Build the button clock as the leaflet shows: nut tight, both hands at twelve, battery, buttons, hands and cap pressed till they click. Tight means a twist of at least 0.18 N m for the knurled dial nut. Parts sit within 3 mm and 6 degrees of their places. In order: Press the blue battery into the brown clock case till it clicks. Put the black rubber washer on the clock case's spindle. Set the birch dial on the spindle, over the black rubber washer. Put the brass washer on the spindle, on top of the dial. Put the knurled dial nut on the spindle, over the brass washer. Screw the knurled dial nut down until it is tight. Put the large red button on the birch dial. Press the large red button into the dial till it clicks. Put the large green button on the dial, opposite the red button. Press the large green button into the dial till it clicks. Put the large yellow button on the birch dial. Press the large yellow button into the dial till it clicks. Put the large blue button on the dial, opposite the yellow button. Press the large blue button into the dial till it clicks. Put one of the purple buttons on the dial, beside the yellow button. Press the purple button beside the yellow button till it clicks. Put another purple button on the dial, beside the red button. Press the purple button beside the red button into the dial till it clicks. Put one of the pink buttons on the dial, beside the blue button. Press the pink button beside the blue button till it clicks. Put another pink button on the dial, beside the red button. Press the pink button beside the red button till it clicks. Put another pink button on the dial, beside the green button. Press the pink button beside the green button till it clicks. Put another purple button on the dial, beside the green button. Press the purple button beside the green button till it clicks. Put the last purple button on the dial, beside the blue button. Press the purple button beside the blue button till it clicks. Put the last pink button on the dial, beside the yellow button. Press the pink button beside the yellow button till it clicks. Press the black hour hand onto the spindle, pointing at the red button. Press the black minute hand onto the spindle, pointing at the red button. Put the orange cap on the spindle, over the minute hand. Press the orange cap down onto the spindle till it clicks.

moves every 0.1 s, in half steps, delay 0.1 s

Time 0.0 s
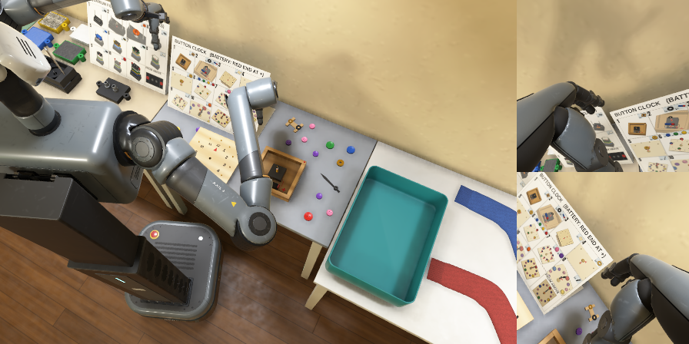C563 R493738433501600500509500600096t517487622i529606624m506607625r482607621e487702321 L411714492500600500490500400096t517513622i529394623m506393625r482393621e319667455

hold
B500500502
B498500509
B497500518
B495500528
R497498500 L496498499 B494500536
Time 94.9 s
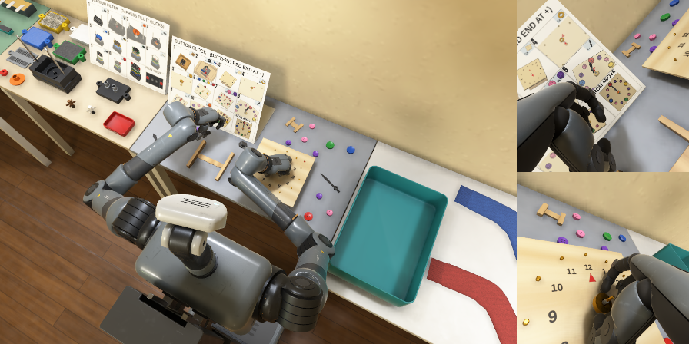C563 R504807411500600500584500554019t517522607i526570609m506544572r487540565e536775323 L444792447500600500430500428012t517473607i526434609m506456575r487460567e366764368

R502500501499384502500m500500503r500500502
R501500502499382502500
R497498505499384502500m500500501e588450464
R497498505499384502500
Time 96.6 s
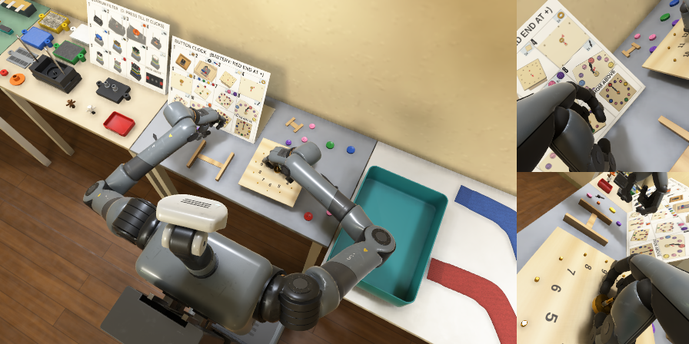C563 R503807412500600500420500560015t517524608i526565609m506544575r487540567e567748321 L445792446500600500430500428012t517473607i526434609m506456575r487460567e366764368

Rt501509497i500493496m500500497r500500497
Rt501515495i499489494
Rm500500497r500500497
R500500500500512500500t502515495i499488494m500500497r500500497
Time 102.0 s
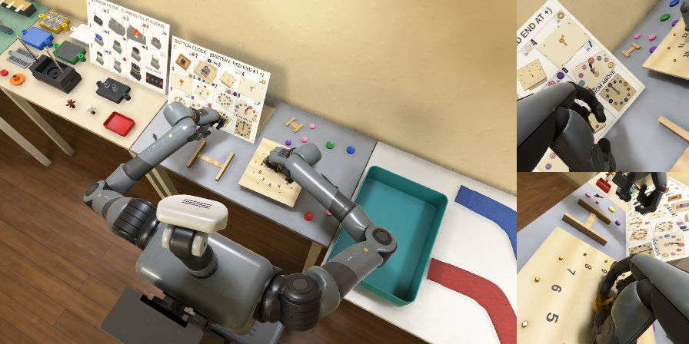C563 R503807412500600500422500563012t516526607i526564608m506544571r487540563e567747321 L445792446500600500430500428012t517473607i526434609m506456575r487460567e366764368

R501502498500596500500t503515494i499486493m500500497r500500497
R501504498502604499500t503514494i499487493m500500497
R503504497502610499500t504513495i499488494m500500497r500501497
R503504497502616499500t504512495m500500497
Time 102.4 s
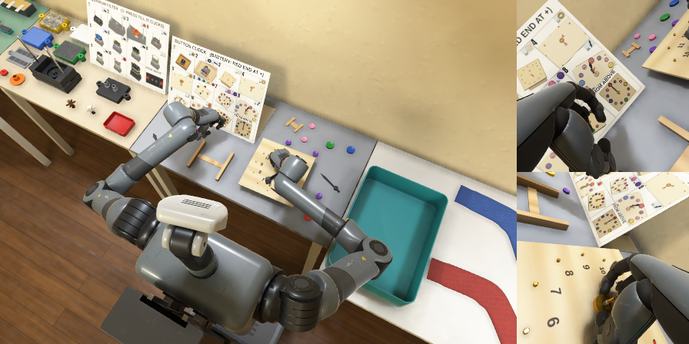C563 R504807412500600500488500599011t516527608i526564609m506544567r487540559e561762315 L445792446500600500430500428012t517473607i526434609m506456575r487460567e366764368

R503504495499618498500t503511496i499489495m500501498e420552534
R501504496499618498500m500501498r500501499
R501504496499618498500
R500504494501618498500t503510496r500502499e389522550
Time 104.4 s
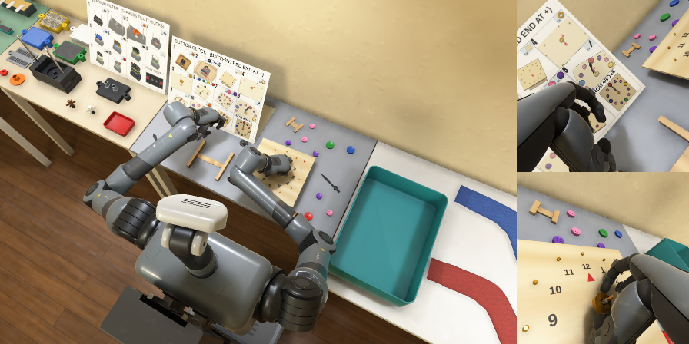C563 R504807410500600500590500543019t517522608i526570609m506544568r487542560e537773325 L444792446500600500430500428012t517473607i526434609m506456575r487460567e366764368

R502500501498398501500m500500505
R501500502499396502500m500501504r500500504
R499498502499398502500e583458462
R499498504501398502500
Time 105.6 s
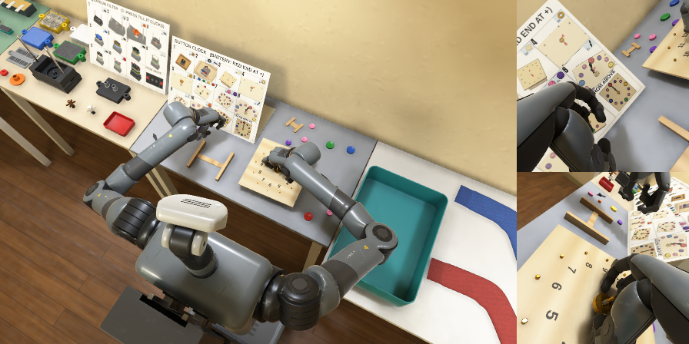C563 R503807412501600500415500552019t517522608i526570609m506544575r487540567e567744324 L445792446500600500430500428012t517473607i526434609m506456575r487460567e366764368

hold
R500498500500500500500
Rt500505500i500495500
hold
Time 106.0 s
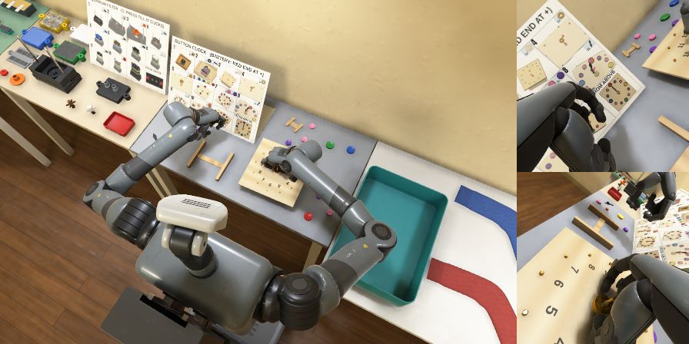C563 R503807412500600500414500551019t517522608i526570609m506544575r487540567e567744324 L445792446500600500430500428012t517473607i526434609m506456575r487460567e366764368

Rt500501500i500495500
R498500501t500501499i500499499
Rt501507497i500494497m500500498r500500498
Rt501515494i499488493m500500497r500500497
Rt502520492i499484491
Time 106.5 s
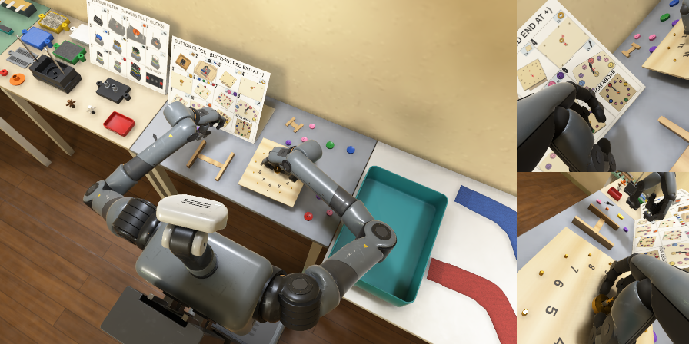C563 R503807412500600500414500551014t517524608i526565608m506544574r487540566e567744324 L445792446500600500430500428012t517473607i526434609m506456575r487460567e366764368

Rt502518493i499486492m500500497r500500497
R498500501500516500500t503519493i499484492m500500497r500500497e501518487
R501500502500552500500t504518493m500500497e504538468
R502500499500582500500t505516494i499486493m500500497r500500497
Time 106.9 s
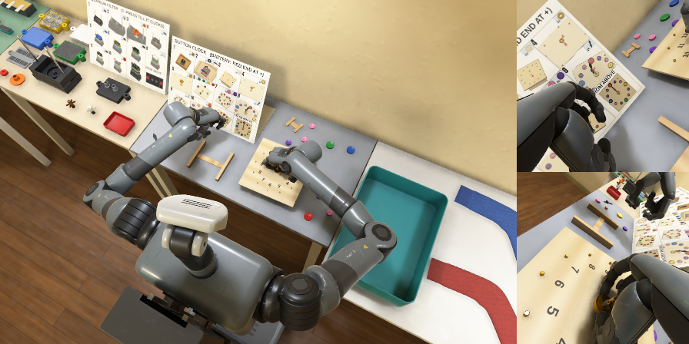C563 R503807412500600500420500559011t515526607i525564608m506544570r487540562e567748320 L445792446500600500430500428012t517473607i526434609m506456575r487460567e366764368

R504502499500596500500t505515494i499487494m500500497
R503504497500602500500t505513495i499489495m500500497r500500497
R503504497502610499500t505512495m500500497r500501497
R503504495502614499500t504510496i499490495m500500497
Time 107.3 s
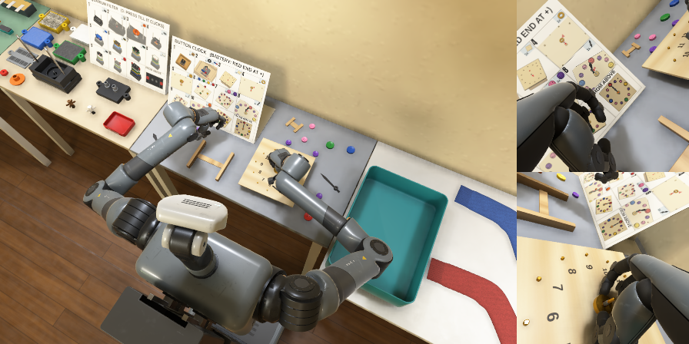C563 R504807412500600499470501595011t515527608i526564609m506544567r487540559e565757315 L444792446500600500430500428012t517473607i526434609m506456575r487460567e366764368

R503504495502618499500t504510496m500501498
R501504496501618498500t504509497i499491496r500501499e411548540
R500504494499618498500r500502499e408526553
R500504494499618498500
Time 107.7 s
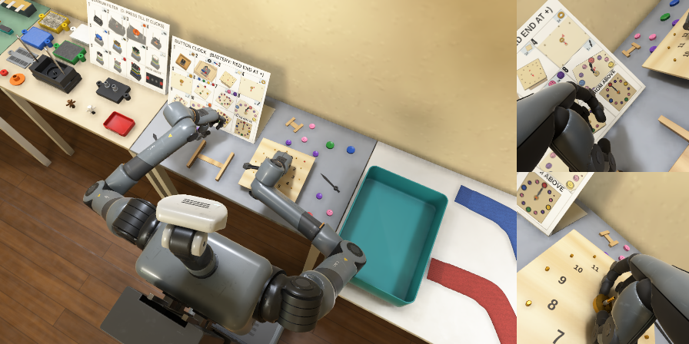C563 R504807411499600500562500579011t516527608i526564609m506545564r487542557e544772322 L444792446500600500430500428012t517473607i526434609m506456575r487460567e366764368

R500504494501584498500
R498502494501536498500
R501502496t503508497
hold
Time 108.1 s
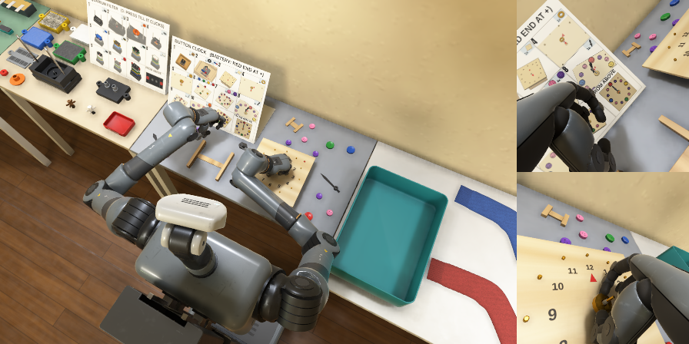C563 R504807410500600501592500540011t517527607i526564609m506545564r486543556e534774326 L444792447500600500430500428012t517473607i526434609m506456575r487460567e366764368

Rt502507497 Lt500499500i500501500
Rt501503499i500496498 Lt500496500i499505500
Rt499500500i500500501
Rt500499500i500501500 Lt500496500i499505500
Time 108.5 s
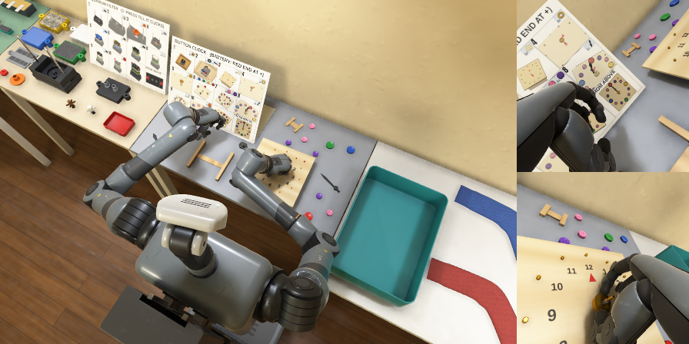C563 R504807410500600501592500540011t517527607i526565609m506545564r486543556e534774326 L445792446500600500430500428009t517472607i525436609m506456575r487460567e366764368

Rt500498500i500502500 Li499504500
Rt500497500i500502499
Rt499495501i500503499 Lt500499500i500502500
R500500500t500496500i500503500 Lt500498500
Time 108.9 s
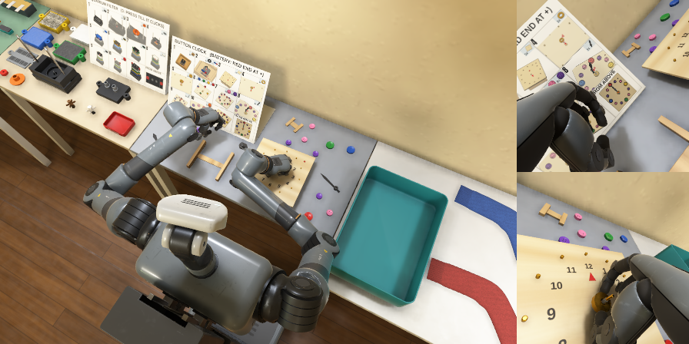C563 R504807410500600500592500540015t517525607i526567609m506545564r486543556e534774326 L445792446500600500430500428003t517468607i525441609m506456575r487460567e366764368

Rt500499500m500499504r500498504 Lt500499500
Rm500500506r500497506 Lt501498499i500504499m500500499r500500499
Rm500500506r500498507 Lt500498500i500500501m500500501r500500501
R501500502498466501500m500500506r500499506e539490490 L518502497500508500500t500497499i500502499m500500499r500500499
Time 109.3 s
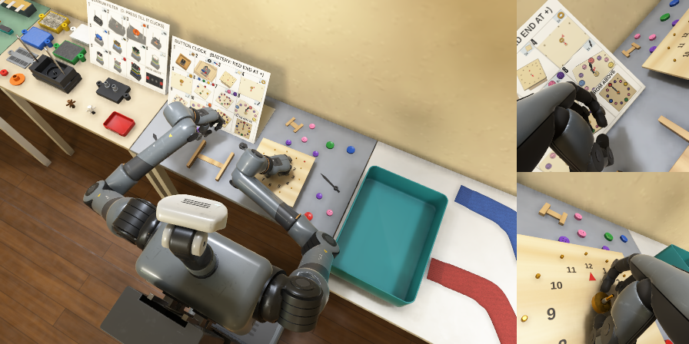C563 R504807410500600500592500540018t517522608i526570609m506544568r487541561e534774326 L445792446500600500430500428000t518467607i525443608m506456574r487460566e366764368

R502500506498418501500m500499505r500500505 L542506495500522500500t499499501i500498501m500500501r500500501
R505500505498390501500m500499504 L574510491500538500500t500500501i500499500
R503500503498384501500e602462455 L604514487500554500500
R499500502499382502500m500500501 L621518487500564500500
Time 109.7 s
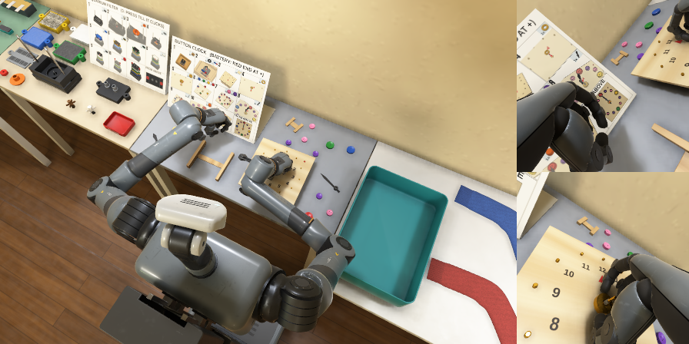C563 R504807411500600500561500579018t517523608i526570609m506544574r487540566e547770321 L453794445499600500420499440000t517465607i525442609m506456575r487460567e370764373

R497500503499382502500 L624520486499568498500
R499498502499386502500 L618520485499564498500
R499498502501390502500 L612520487501560498500
R499498504501398504500 L588522489501550498500
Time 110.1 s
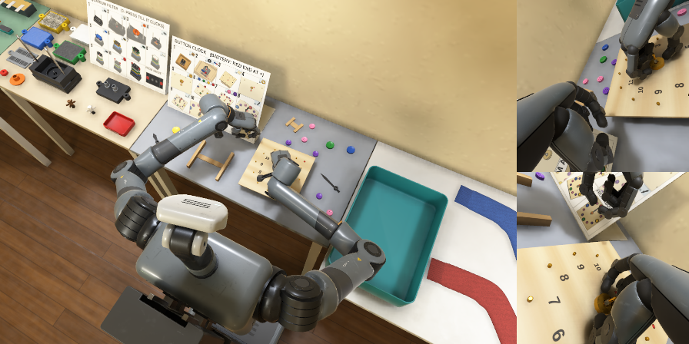C563 R504807412502600499469501595018t517523608i526570609m506544575r487540566e566755316 L482799442499600500400499491000t517466608i525442609m506456575r487460567e392763390

R499498504499404502500 L556522493501536498500
R497498503499414502500 L532522496500522500500
R494496502501444502500i500501501 L516514498500512500500
L506506498
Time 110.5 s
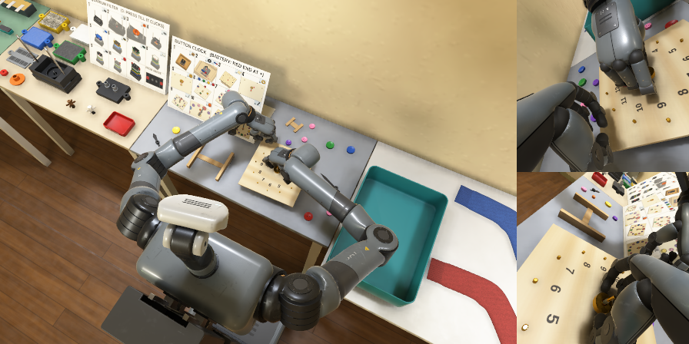C563 R503807412501600500416500554018t517523608i526570609m506544575r487540566e567744324 L494804440499600500401499515000t517466608i525442609m506456575r487460567e402763393

hold
L499498498
hold
hold
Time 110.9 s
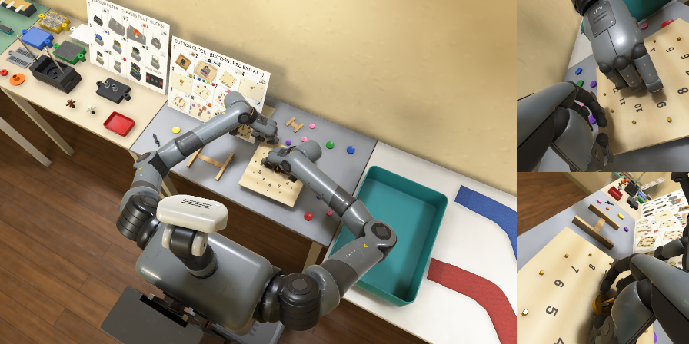C563 R502807412500600500414500551018t517523608i526570609m506544575r487540566e567744324 L494804440500600500401500516000t517466608i525442609m506456575r487460567e402763393

Rt500505500i499494500
hold
Rt501500500i499494499
Rt501501499i500499498
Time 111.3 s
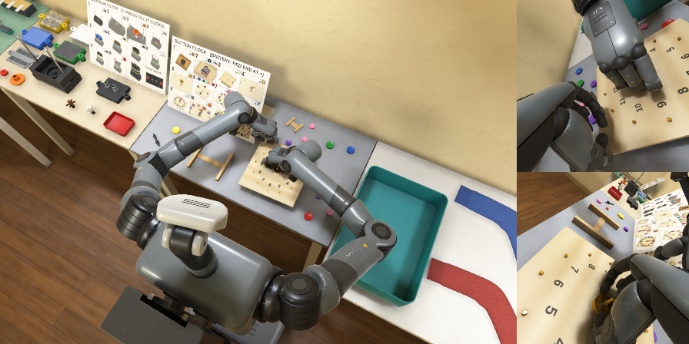C563 R503807412500600500414500551013t517525608i526565610m506544575r487540566e567744324 L494804440500600500401500516000t517466608i525442609m506456575r487460567e402763393

Rt501507497i500495496m500500498r500500498
Rt501513495i499490494m500500497r500500497
R500500500500516500500t501511497i499493497e501516487 L500506500
R500500500500554500500t501511497i499492497m500500497r500500497e503538466 L496518501
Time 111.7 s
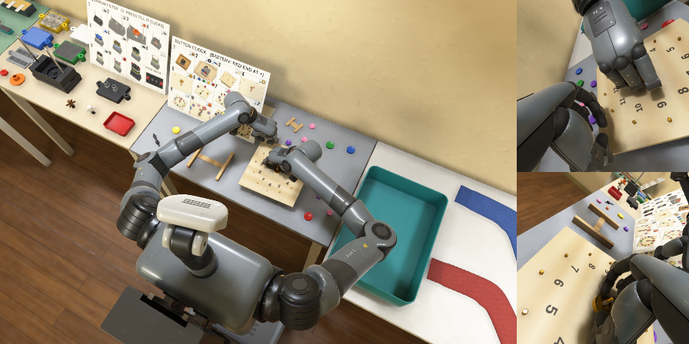C563 R503807412500600500416500555011t517526607i525563607m506544572r487541564e567745323 L494804441500600500401500516000t517466608i525442609m506456575r487460567e402763393

R501502498500584500500t502512496i499490496m500500497r500500497 L496524499
R501502498500594500500t502513495i499489495m500500497 L496522499
R501504496500598500500t503515494i499486494m500500497r500500497 L498520501
R501504496502598499500t503514494i499487494m500500497 L501516502
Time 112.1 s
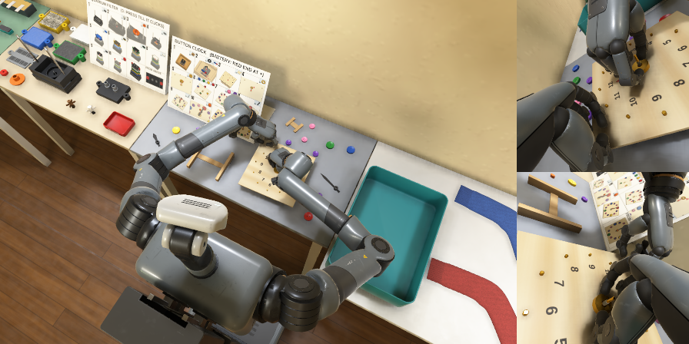C563 R504807412500600499469501595010t516527607i526564608m506544568r487541561e565757315 L494809440500600500401500516000t517466608i525442609m506456575r487460567e402764392

R501504496502598499500t504513495i499488495m500500497r500501497 L500512500
R501504496502600499500t504512495i499489495m500500497
R501504496499602498500t503511496i499490495m500500497r500501498e429546529
R499504496499600498500t503510497i499490496m500501498r500501498
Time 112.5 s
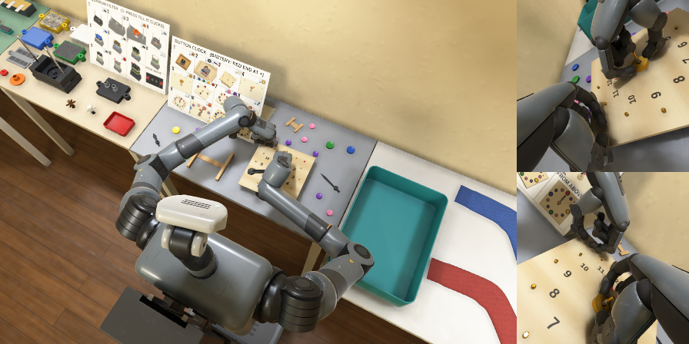C563 R504807411499600500542500591010t517528607i526564608m506544565r487542558e552769317 L494810441500600500401500516000t518465607i525442608m506456575r487460567e402764392

R499504496499586498500t502509497i499491496 Li500499501
R499504496499548498500r500501499
Rt502508497 Lt499501501
Ri499491496
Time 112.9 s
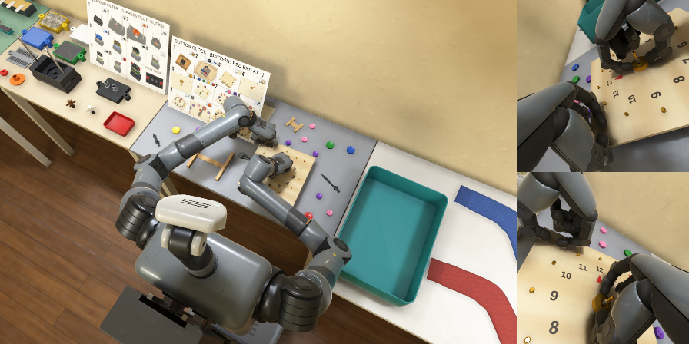C563 R504807411500600500574500568010t517528608i526564609m506545564r486543556e542773322 L494810441500600500401500516000t518465607i525442608m506456575r487460567e402764392

R499504498500500500500t502507497
Lt499501502
Rt501504499i499495498
Rt500501500i500499500 Li500499502
Rt500499500i500501500
Rt500498500i500501500
Rt500497501i500502500 Li500498501
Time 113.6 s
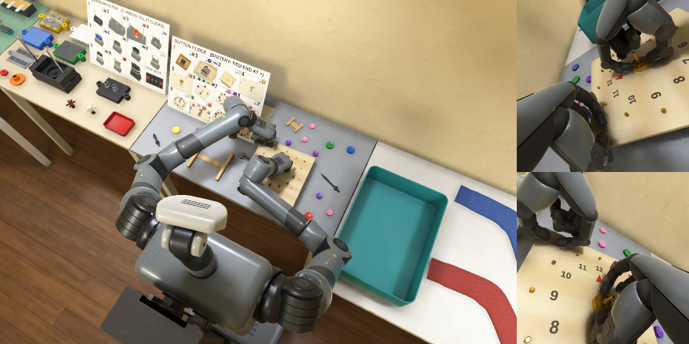C563 R504807410500600501574500568012t517527608i526566609m506545564r486543556e542773322 L494809441500600500401500516000t517465607i525443609m506456575r487460567e402764392

Rt500497500i500502500
Rt500497500i500503500 Lt499501502
Ri500503500
hold
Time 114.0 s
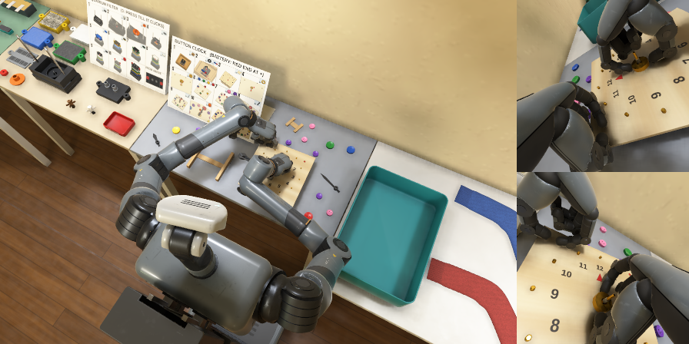C563 R504807410500600500574500568017t517524608i526569609m506545564r486543556e542773322 L494809441500600500401500516000t517465607i525442609m506456575r487460567e402764392

Rm500499505r500498504 Li500498501
R503502503500484500500m500498507r500499505
R503502505498446501500m500498508r500499505e551480480 Lt499502502
R503500505498416501500m500500506r500499506
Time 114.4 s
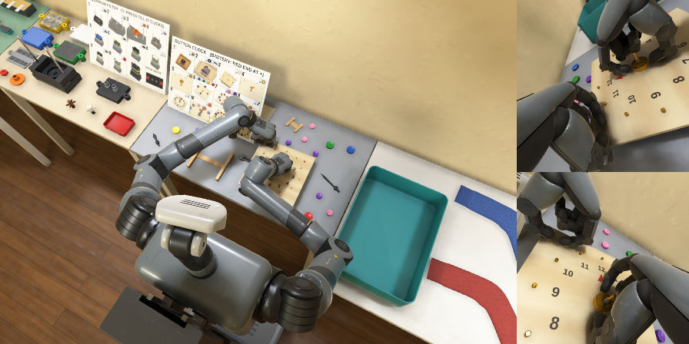C563 R504807411500600500561500580017t517523608i526570609m506543570r487541561e547771320 L493809441500600500401500516000t517465607i525442609m506456575r487460567e402764392

R501500504498402501500m500501504r500499505
R499500502499400502500r500499504e571456473
R499500504499400502500t501500500r500500502 Lt499502502
R499500504499402502500m500500501
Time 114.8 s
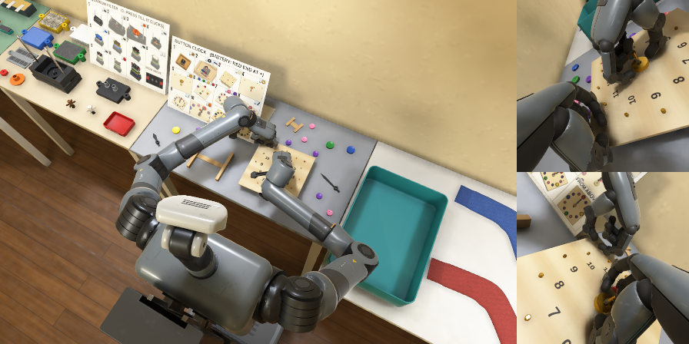C563 R504807411501600499491501600018t517523608i526570609m506544574r487540566e562762315 L494809440500600500401500516000t517465607i525441609m506456575r487460567e402764392

R497500505499402502500
R500500506501402502500
R500500506501404502500 Lt499503502i500499501
R499498504499418502500
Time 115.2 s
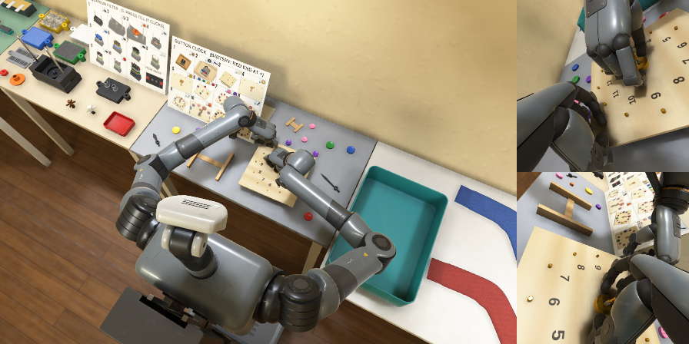C563 R503808412502600500426501568018t518523608i526570609m506544575r487540566e568747320 L494809440500600500401500516000t517465608i525441609m506456575r487460567e402764392

R497498503499454502500
hold
hold
Li500499501
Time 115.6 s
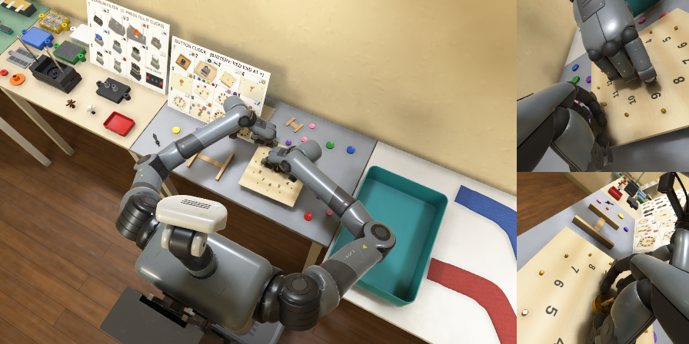C563 R503807412500600500414500551018t518523608i526570609m506544575r487540566e566745324 L494809440500600500401500516000t517465607i525442609m506456575r487460567e402764392

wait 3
R501502502
hold
hold
Rt500504500i500496500 Lt500503502
Rt500505500i500495500
Rt499500500i500495500
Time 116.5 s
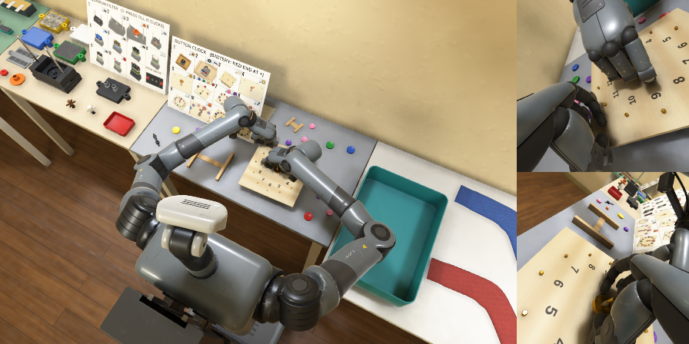C563 R503807412500600500414500551015t518524608i526567609m506544575r487540566e566745324 L494809440500600500401500516000t517466607i525442609m506456575r487460567e402764392

Rt500499500i500499500 Li500499501
Rt501505498i500496498m500500499r500500499
R499502502t501514495i499489494m500500497r500500497
Rt502521491i499483490
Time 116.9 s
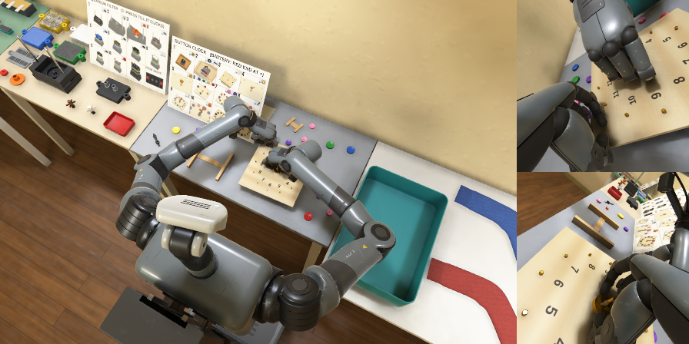C563 R503807412500600500414500551013t518525608i526564608m506544574r487540566e566745324 L494809440500600500401500516000t517466607i525442609m506456575r487460567e402764392

Rt502518493i499486492m500500497r500500497
R499500502500510500500t504519493i499485493m500500497r500500497e500514492 Lt500502503
R501502502500546500500t505518493i499486493m500500497e502538468
R502502501500580500500t505516494i499487494m500500497r500500497
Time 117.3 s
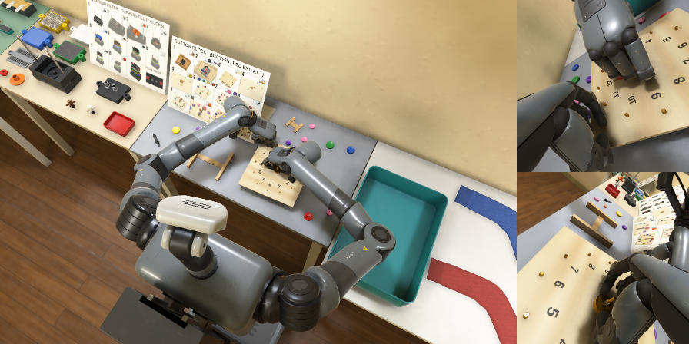C563 R503807412501600500423501563010t515527608i525563608m506544570r487540561e567749321 L494809440500600500401500516000t517466608i525442609m506456575r487460567e402764392

R502504501501596502500t505514494i499488494m500500497r500500497 Lt500502502
R502504499500600500500t504512495i499490495m500500497
R502504499502604499500t504511496i499491496m500500497r500501498
R501504498502606499500t504510496i499491496m500500497r500501498
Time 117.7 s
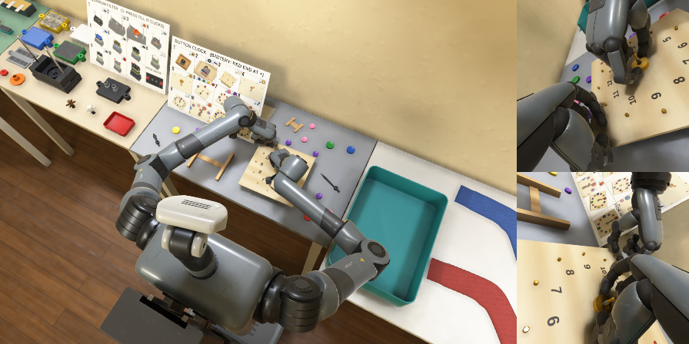C563 R504807412500600499476501597010t515527608i525563608m506544567r487540559e564758315 L494809440500600500401500516000t517465608i525442609m506456575r487460567e402764392

R501506498502606499500t504509496i499492496m500501498
R501506498502602499500t504508497m500501498r500501499
R501504498499566498500e450524523 Lt500502501i500499500
R502504499499528498500i499492497r500501499 Li500500499
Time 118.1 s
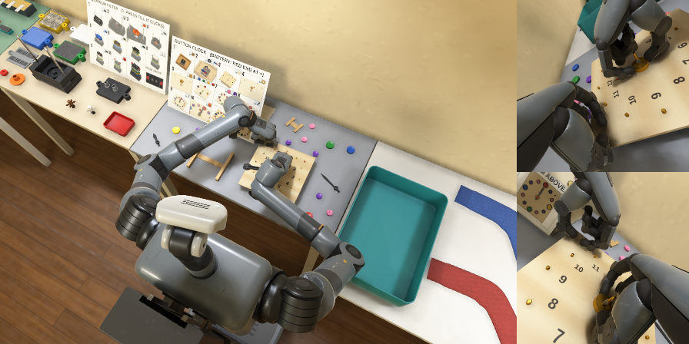C563 R504807411500600500551500586010t516528607i526564608m506545563r487542557e549772318 L494809441500600500401500516000t517465608i525441609m506456575r487460567e402764392

Ri499491496
hold
Rt503506498i499493497 Lt500502501
Rt501502499i500497499 Lt500498499i500502499m500500498r500500499
Rt500499500i500501500 Lt501496498i500504498m500500497r500500497
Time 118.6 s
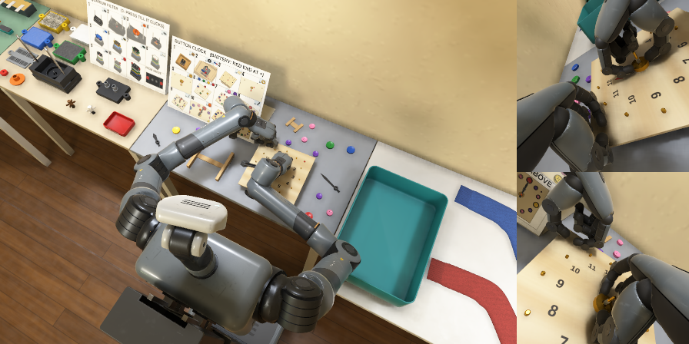C563 R504807411500600501553499585010t516528607i526564608m506545563r486543556e548772318 L494810441500600500401500516000t517465607i525441608m506456575r487460567e402764392

Lt501495498i500505498
Rt500498500i500502500 Lm500500497r500500497
Rt500497501i500502500 Lt500498500i500501500m500500497r500500497
Rt500496500i500504500 Lt499501501i500499501m500500497r500500497
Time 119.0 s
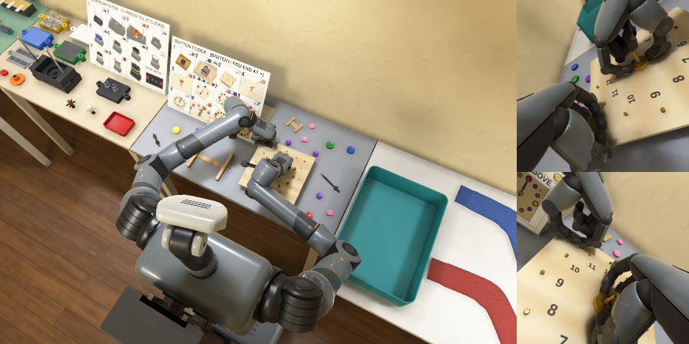C563 R505807411500600500554500584013t516526607i526566609m506545563r486543556e548772318 L494810440500600500401500516000t518461605i525446606m506456572r487460564e402765392

Rt500496501 Lt499502502i500498502m500500497r500500497
Rt500496500i500502500 Lm500500497r500499498
Rt500498500 Lt499503502i500497502m500500499
R498500501500494500500 Lm500500501r500500501
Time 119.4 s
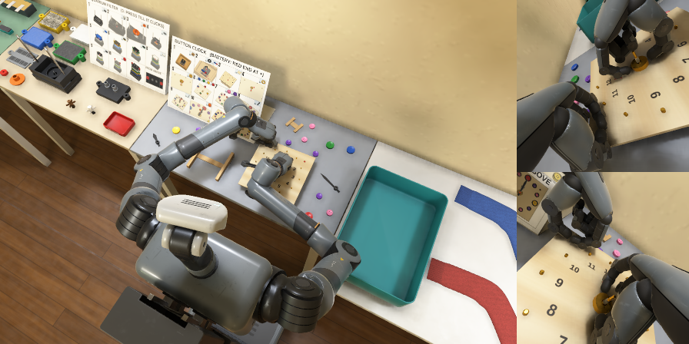C563 R505807411500600500554500584019t515522607i526569609m506545563r486543556e548772318 L494810440500600500401500516000t518461605i525446606m506456568r487459560e402765392

R499500502498460501500 Lt499503502m500500502r500500502
R499502504498420501500t501501500m500499503r500499503 Li500497502m500500503r500501503
R502500506498398501500m500499505r500499504e572450477
R501500504499392502500r500499504 Lm500500502r500500502
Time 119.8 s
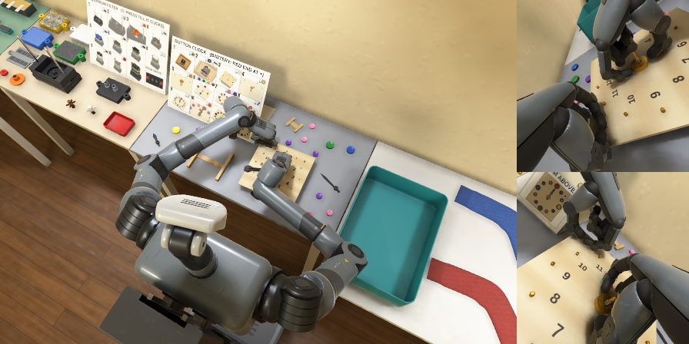C563 R504808412501600500516500599018t516522607i526569608m506544565r487542557e558766315 L494810440500600500401500516000t518462606i525445607m506456570r487459563e402765392

R499500504499394502500m500500502 Lt500503501m500500502r500500502
R497500505501396502500
R497500505501400502500i500501501
R499500504499406502500 Lm500500501
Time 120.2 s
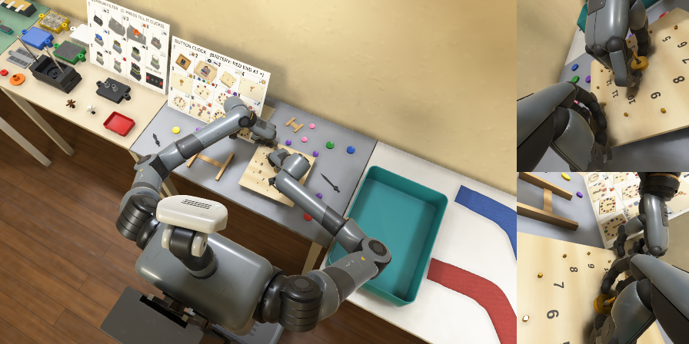C563 R503808412502600500441501581018t516522607i526569608m506544568r487541560e567751319 L494810440500600500401500516000t518463606i525444607m506456573r487460565e402765392

R499498502499432502500
R496498501499470502500i500501501 Lr500500501
R498500501
hold
